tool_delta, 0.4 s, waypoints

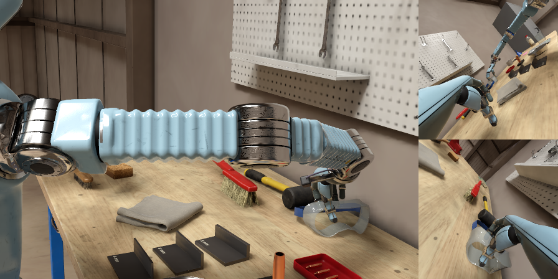R 284 438 1128, 21 98 2, -8 -1 100, 47, tips 16 59 128, 25 124 128, 6 121 127, -11 118 122, -27 121 106. L -299 396 1343, 33 94 -11, -89 34 30, 40, tips 16 -61 127, 25 -118 127, 6 -117 127, -12 -118 123, -27 -120 106. Camera 498, 1 24 97, 100 -2 0

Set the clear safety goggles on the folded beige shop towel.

R496501469501500500484t500505500i500495500m500497500r500499500l500500500 L500500500500500500499t500500500i500500500m500499500r500500500l500500500
